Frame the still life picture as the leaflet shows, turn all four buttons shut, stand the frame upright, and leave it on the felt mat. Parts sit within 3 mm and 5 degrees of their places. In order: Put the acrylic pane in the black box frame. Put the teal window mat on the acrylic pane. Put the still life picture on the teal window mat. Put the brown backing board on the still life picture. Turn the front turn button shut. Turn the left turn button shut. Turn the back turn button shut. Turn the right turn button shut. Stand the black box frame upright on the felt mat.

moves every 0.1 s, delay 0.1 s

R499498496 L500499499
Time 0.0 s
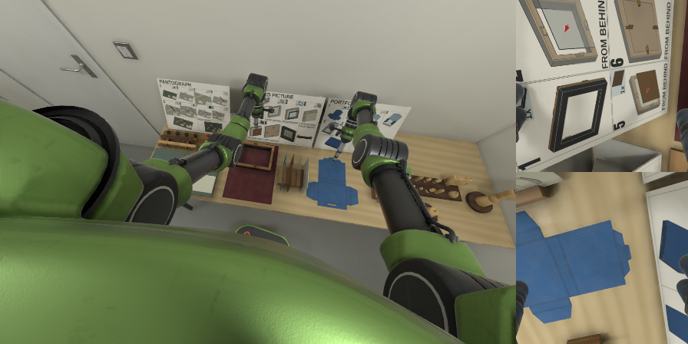C567 R595697370500600500532500595126t500425646i512574647m488574647e576610309 L498695419515588545472548417126t500575645i512426647m488426647e467633326

R499495496e501493502 L500496499
R499488496e501486502 L500489499e501487503
R499479497e500480501 L499480498e501479503
R499473496e500476500 L499475498e501474502
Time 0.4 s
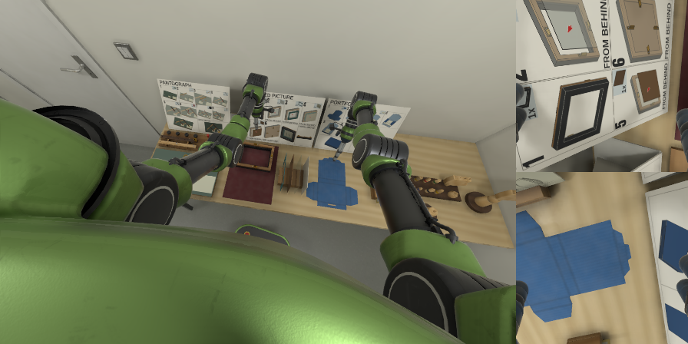C567 R595697370500600500532500595126t500425646i512574647m488574647e576611309 L498695419515588545472548417126t500575645i512426647m488426647e467634326

R498474496e501470502 L499475498e501472503
R498480495e501474503 L499481498e501477503
Re501482503
L500496499
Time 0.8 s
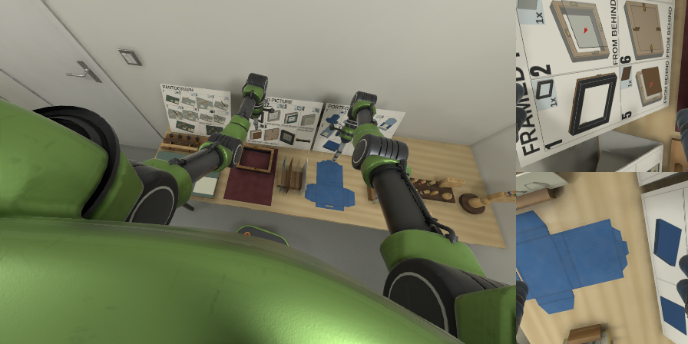C567 R595697370500600500532500595126t500425646i512574647m488574647e576611309 L498695419515588545472548417126t500575645i512426647m488426647e467634326

hold
hold
hold
hold
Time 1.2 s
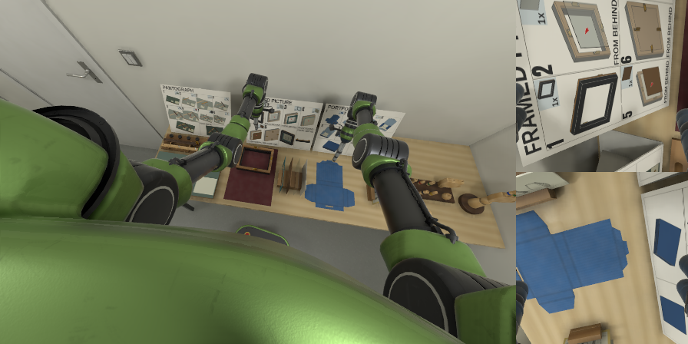C567 R595697370500600500532500595126t500425646i512574647m488574647e576610309 L498696419515588545472548417126t500575645i512426647m488426647e467633326

R501502496502494499500t500506500i500494500m500494500 L495500491
R504507496503488497500t500512500i500488500m500488500 L490501484
R506512495504482496500 L484503477
R508514493504479496500t500511499i500490499m500490499 L481503473501500499500
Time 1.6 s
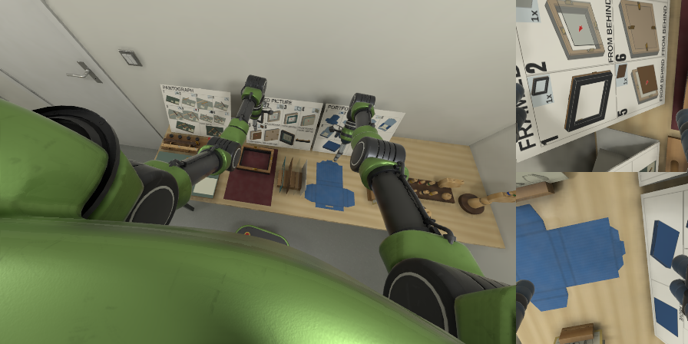C567 R596699370502600502523498597115t500433646i512565647m488565647e575612308 L496696416515588545472548417126t500575645i512426647m488426647e466635323

R508516489504478496500t500511500i500489500m500489500 L479504469
R508516485505478495500t500511500i500489500m500489500 L477505466501501500500
R507515479505477495500t500512500i500488500m500488500 L475505463501501500500
R505513474505477495500t500511500i500489500m500489500 L474506460
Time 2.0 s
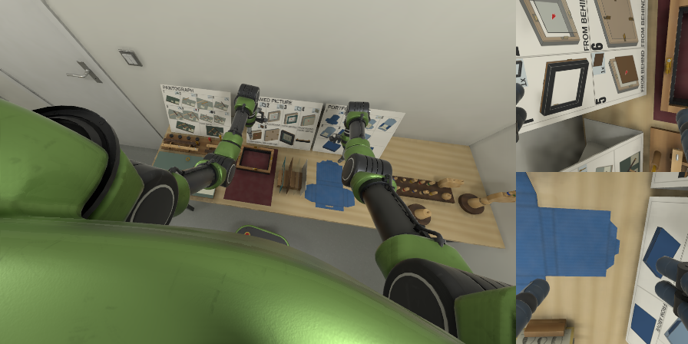C567 R599705367505600508497492600089t500446646i512553647m488553647e573623301 L489698405516587546472549417126t500575645i512426647m488426647e461644312

R502509467504477495500t500511500i500488500m500488500 L473506458501500499500
R499506461503478495500t500512500i500488500m500488500 L472505458502500499500
R495503453502478496500t500512500i500488500m500488500 L471505458
R492501448502477497500t500512500i500488500m500488500 L472505457502501500500
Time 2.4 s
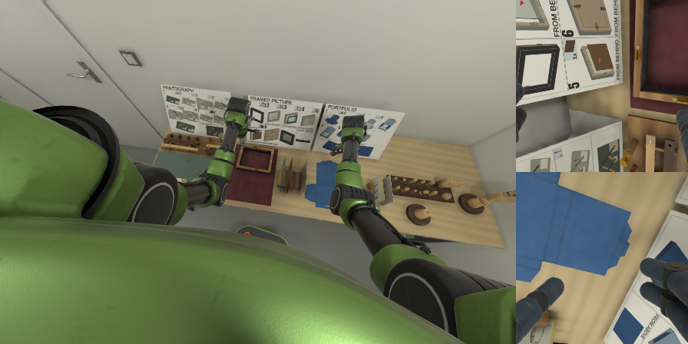C567 R600708356507599515469488594062t500460646i512539647m488539647e567640284 L479700392517586548472551418126t500575645i512426647m488426647e455652298

R488499442501477497500t500512500i500488500m500488500 L472505457
R486497439499477497500t500512500i500488500m500488500 L472505457
R483495437498477497500t500513500i500488500m500488500 L472505457501500500500
R481494436497477498500t500503499i500497499m500497499 L472505457
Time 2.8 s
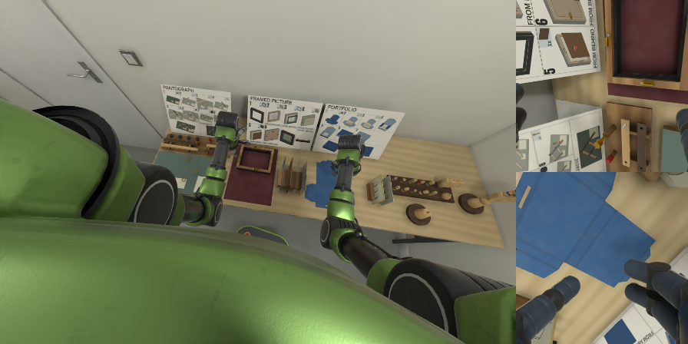C566 R596707337506598517444489582034t500474646i512525647m488525647e560652261 L470702377518585549472552419126t500575645i512426647m488426647e450656282

R479493436497477498500t500511496i500491497m500491497 L473505458
R479492436496477498500t500502500i500497500m500497500 L473504459501500500500
R479491438496477498500t500511497i500492498m500492498 L474504460
R480491441495477498500t500516494i500488496m500488496 L475504461
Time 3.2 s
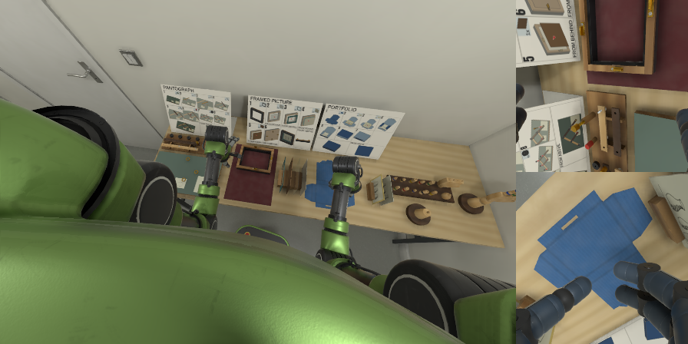C566 R589705315504599515423494563019t500482644i512518646m488518646e553657237 L460703363518585550472553420126t500575645i512426647m488426647e447658266

R481492446495478498500t500499501i500501501m500501501 L478503464
R483493452495479498500t500503500i500497500m500497500 L480503468
R485494460496481499500t500490504i500505503m500505503 L483503473
R488495469497484499500t500494502 L485502477
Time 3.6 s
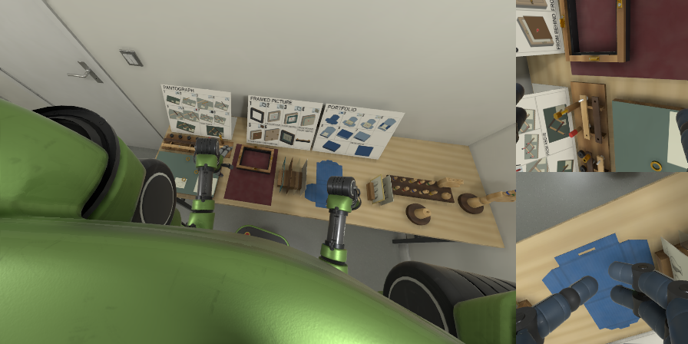C566 R583702297503599510409499541008t500488643i512514645m488514645e549656216 L453705351518585550472553420126t500575645i512426647m488426647e447657253

R493496481 L491501485
R497498490499496500500 L495501492500499500500
hold
hold
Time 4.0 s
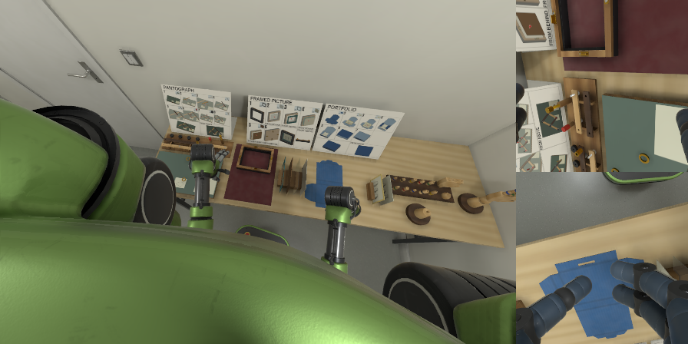C566 R581701290503600508405500530016t500482645i512516646m488516646e548654207 L450705347518585550472553420126t500575645i512426647m488426647e448655247

hold
B501501500
B506506504
B516514510
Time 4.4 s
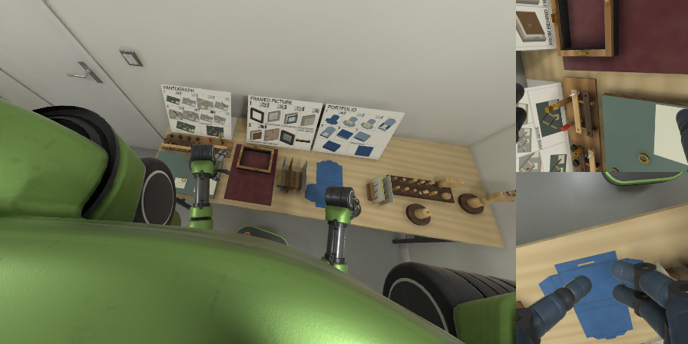C566 R580701290502600508405500530017t500482645i512516646m488516646e547654206 L449705347518585550472553420126t500575645i512426647m488426647e448655247

B526524517
B535533522
B540538526
B542540527
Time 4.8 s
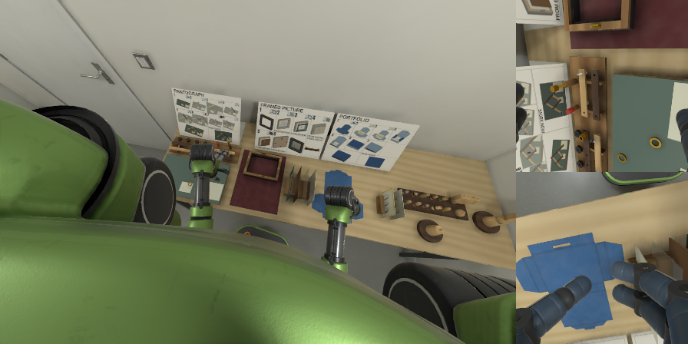C566 R580701291502600509405499530017t500482645i512516646m488516646e547654205 L449705348517584551472554420126t500575645i512426647m488426647e448656247

B539538526
L501498496 B533532522
B525524517
B515514510
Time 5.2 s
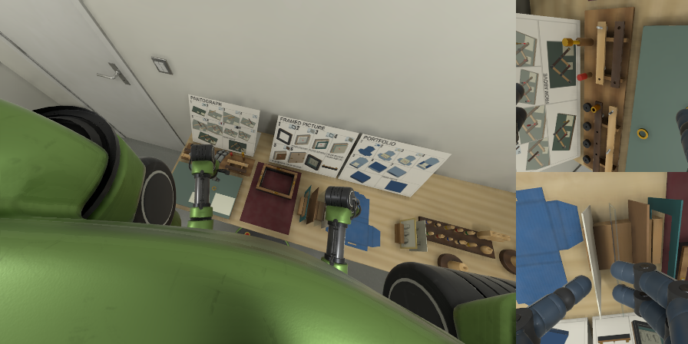C567 R581701288503600508405500530017t500482645i512516646m488516646e549654201 L450706345518585550472553420126t500575645i512426647m488426647e450655242

hold
hold
R502500498
hold
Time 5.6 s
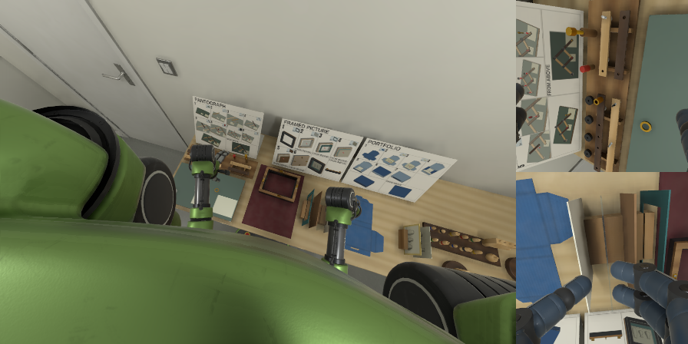C566 R581701289502600508405500530017t500482645i512516646m488516646e547654206 L450705346518585550472553420126t500575645i512426647m488426647e448655246

hold
hold
hold
hold
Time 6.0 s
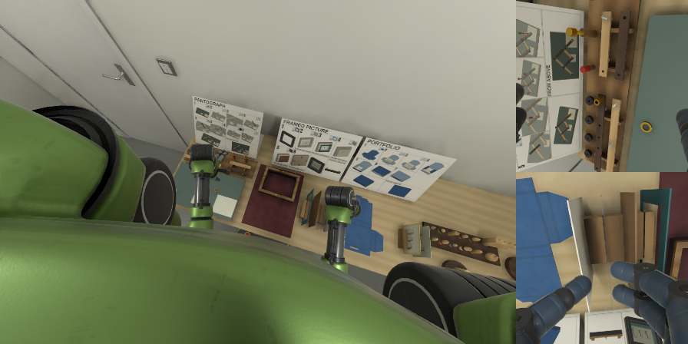C566 R581701290502600508405500530017t500482645i512516646m488516646e548654206 L450705346518585550472553420126t500575645i512426647m488426647e448655246

hold
R500508499499500500500
R499517502498500501500
R498531506496499502500
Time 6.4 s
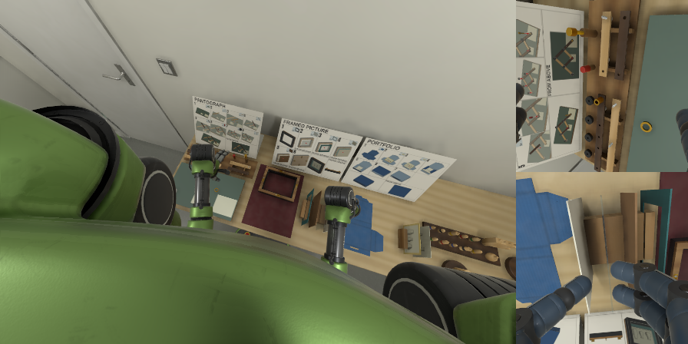C566 R580703290502600508405500530017t500482645i512516646m488516646e548654207 L450705347518585550472553420126t500575645i512426647m488426647e448655247

R498540508494499502500
R499542508495499502500
R499538505496500501500t500503500i500498500m500498500
R499530502t500503499i500497499m500497499
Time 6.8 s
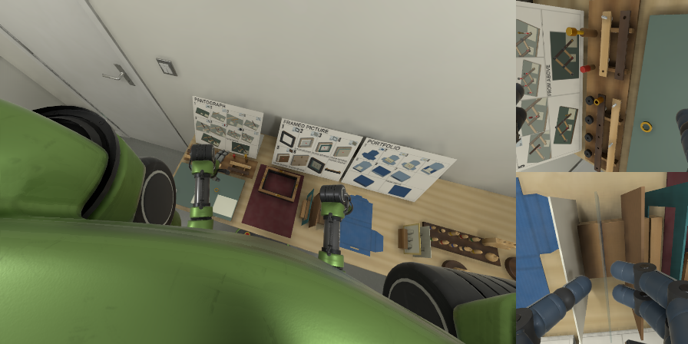C566 R580716292500600501404500529017t500482645i512516646m488516646e549655211 L450705346518585550472553420126t500575645i512426647m488426647e448655246

R499523499t500502500i500498500m500498500
R500513499t500504499i500497499m500497499
R500506499t500509497i500493498m500493498
Rt500501500i500499500m500499500
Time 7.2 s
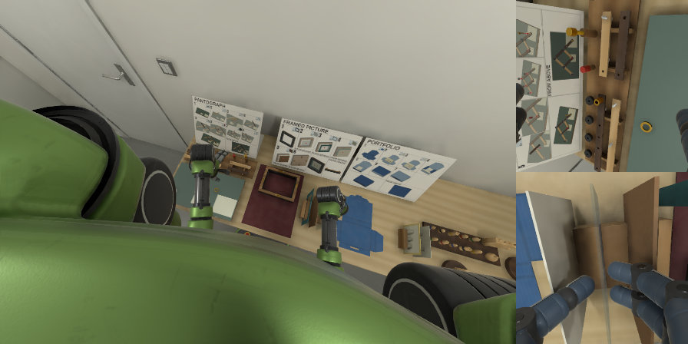C566 R580723293500600500404500530010t500486644i512513646m488513646e549656214 L450705346518585550472553420126t500575645i512426647m488426647e448655247

Rt500504499i500496499m500496499
Rt500500503i500499502m500499502
Rt500501502
Rt500501501i500498501m500498501
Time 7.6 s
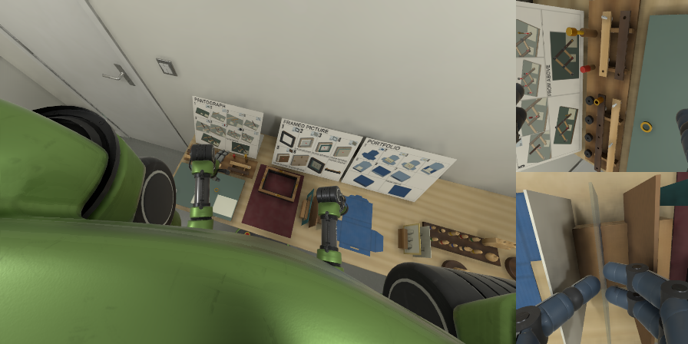C566 R580724293500600500404500530002t500490645i512510646m488510646e549656214 L450705346518585550472553420126t500575645i512426647m488426647e448655246

Rt500504500i500495500m500495500
Ri500497500m500497500
Rt500509496i500493497m500493497
Rt500517490i500487493m500487493
Rt500522486i500482490m500482490
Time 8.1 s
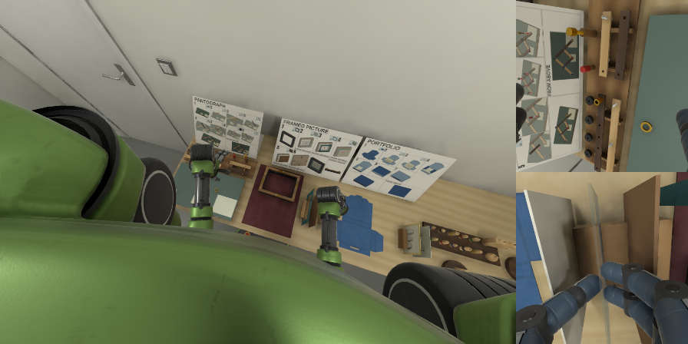C566 R580724293500600500404500530000t500492646i512507647m488508647e549656214 L450705346518585550472553420126t500575645i512426647m488426647e448655247

Ri500483491m500483491
Rt500521488m500483491
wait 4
R500499499
hold
hold
R500493499
R500486499
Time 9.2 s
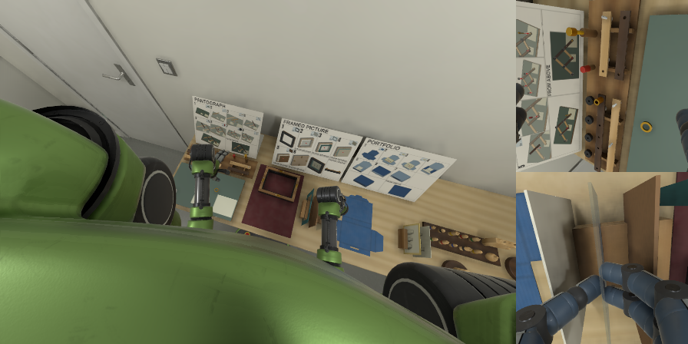C566 R580724293500600500404500530000t500493644i512506646m488507646e549656214 L450705346518585550472553420126t500575645i512426647m488426647e448655246

R500472499
R499461499501500500500
R499450500505504502500
R499444501511509503500
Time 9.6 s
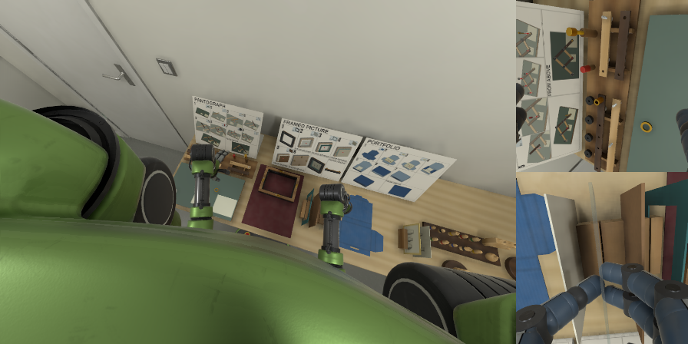C566 R580713293500600501405499530000t500494644i512506646m488507646e549656213 L450705346518585550472553420126t500575645i512426647m488426647e448655246

R499440503515513504500
R498441504516515504500
R496446505516517504500
R494453506515517503500
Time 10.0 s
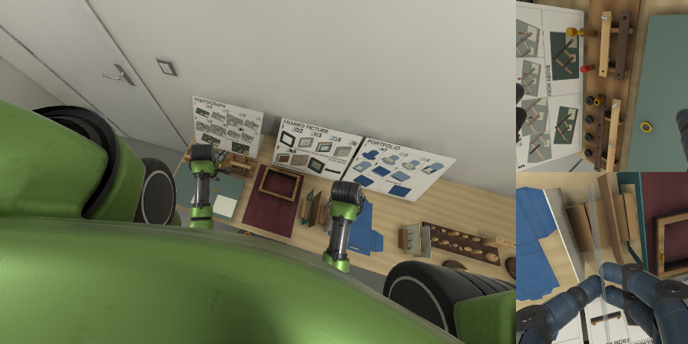C566 R579693295497598519410489543000t500494644i512506646m488507646e547655210 L450705346518585550472553420126t500575645i512426647m488426647e448655247

R489466509515517504500
R483478511515517505500
R476492514514517506500t500520489i500482491m500482491
R472501516514518507500
